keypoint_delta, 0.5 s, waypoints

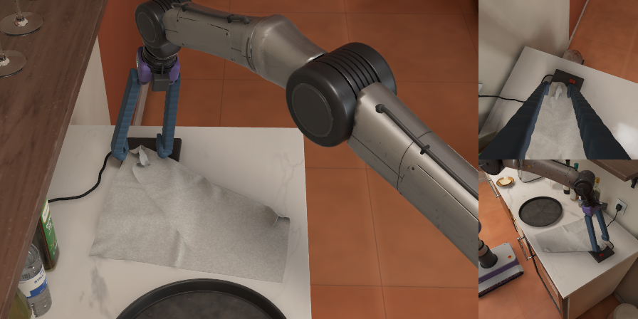R -227 1116 1320, -22 94 25, 96 15 25, 68. Camera 2085, -1 66 75, 100 1 0

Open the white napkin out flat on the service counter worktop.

R503506494518502505466491509
